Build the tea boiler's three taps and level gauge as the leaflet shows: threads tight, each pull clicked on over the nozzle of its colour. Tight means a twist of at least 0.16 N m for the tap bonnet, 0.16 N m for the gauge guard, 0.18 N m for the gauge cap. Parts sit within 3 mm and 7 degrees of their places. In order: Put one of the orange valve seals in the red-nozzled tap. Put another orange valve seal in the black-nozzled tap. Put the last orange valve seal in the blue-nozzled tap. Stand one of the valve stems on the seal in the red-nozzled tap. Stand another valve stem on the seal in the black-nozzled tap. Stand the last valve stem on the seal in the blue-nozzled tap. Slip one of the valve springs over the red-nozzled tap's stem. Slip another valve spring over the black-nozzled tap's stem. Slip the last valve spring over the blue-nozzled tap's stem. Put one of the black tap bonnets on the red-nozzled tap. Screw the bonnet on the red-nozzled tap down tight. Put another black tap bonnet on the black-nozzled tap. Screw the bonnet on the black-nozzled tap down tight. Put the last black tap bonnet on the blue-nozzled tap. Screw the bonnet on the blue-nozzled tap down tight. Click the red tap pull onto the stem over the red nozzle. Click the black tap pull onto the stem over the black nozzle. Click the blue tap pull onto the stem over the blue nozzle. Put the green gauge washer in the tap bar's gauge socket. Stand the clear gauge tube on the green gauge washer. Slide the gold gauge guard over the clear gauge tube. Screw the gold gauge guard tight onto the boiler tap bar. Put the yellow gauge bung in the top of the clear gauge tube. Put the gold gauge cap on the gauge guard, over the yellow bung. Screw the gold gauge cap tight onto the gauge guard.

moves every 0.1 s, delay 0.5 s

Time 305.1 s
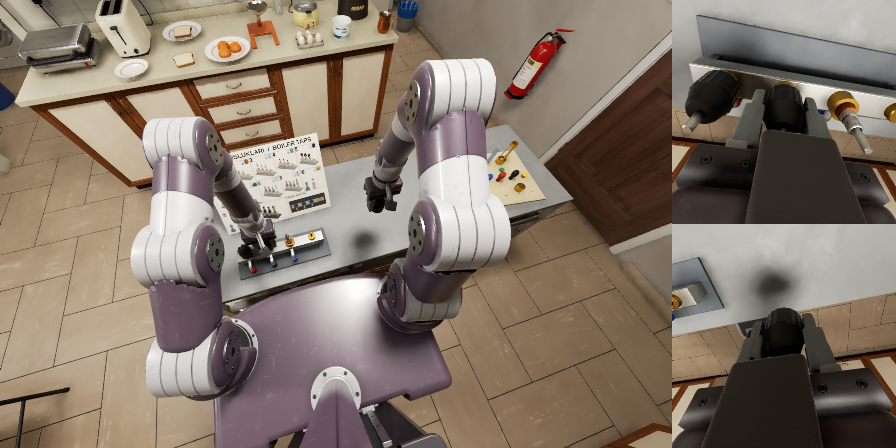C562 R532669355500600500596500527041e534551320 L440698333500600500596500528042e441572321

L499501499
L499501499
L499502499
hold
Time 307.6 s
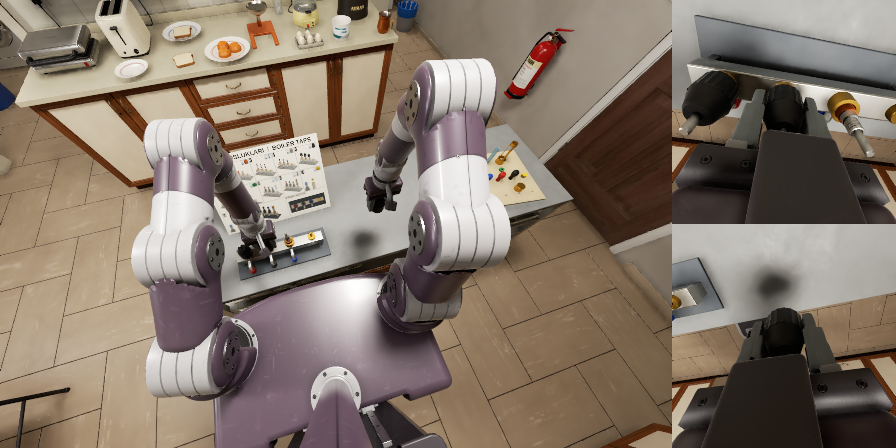C562 R532669355500600500596500527041e533551320 L440699333500600500596500527042e440572321

hold
L500502501
hold
L501501500
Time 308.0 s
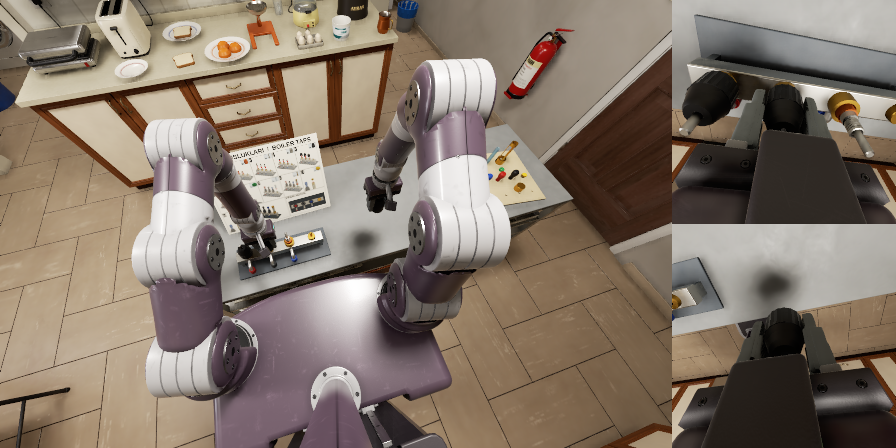C562 R532669355500600500596500527041e533551320 L440699333500600500596500527042e440573321

L501501499
L501502498
hold
L500502497
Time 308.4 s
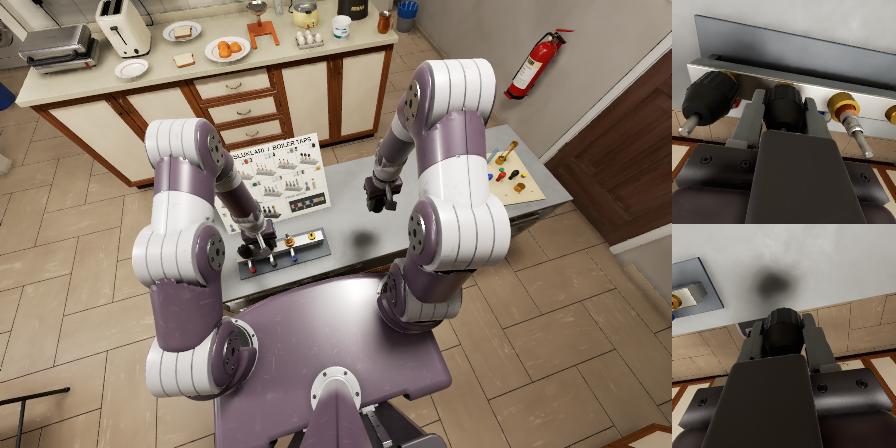C562 R532669355500600500596500527041e534551321 L440699333500600500596500528042e441573321

L500502496
hold
L498502496
L498502495
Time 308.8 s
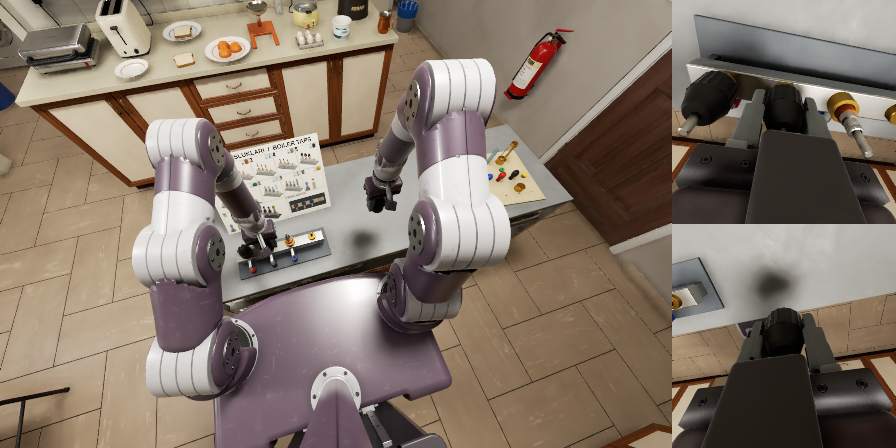C562 R532669355500600500596500527041e534551320 L441699333500600500596500528042e441572321

L498502496
L497502497
hold
L496502497
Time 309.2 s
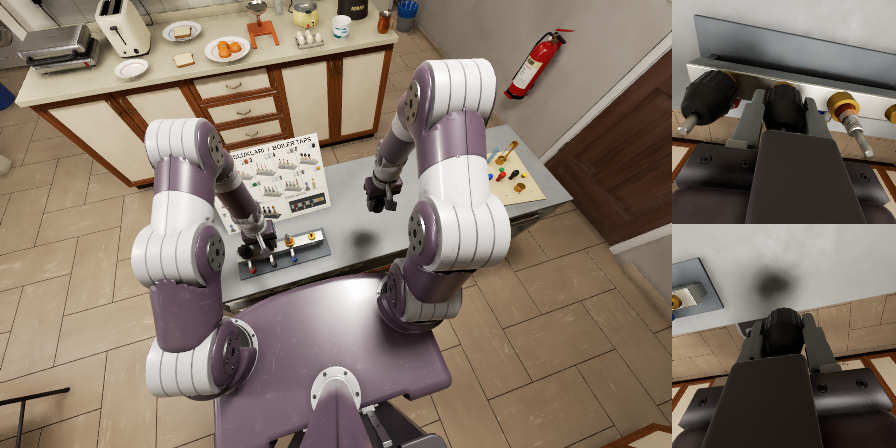C562 R532669355500600500596500527041e534551320 L440699333500600501596500528042e441572321

L496502498
L496502499
L497501500
L498501501
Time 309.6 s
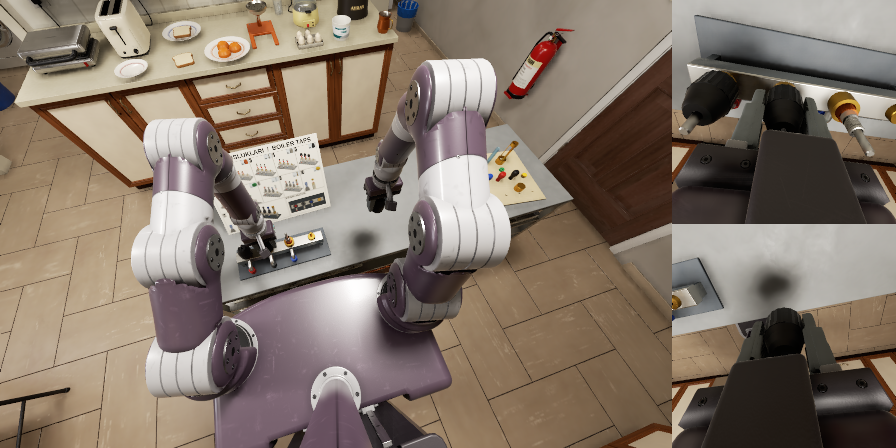C562 R532669355500600500596500527041e533551320 L440699333500600501596500528042e440572321

L499502501
L500502501
L501501501
L502502500
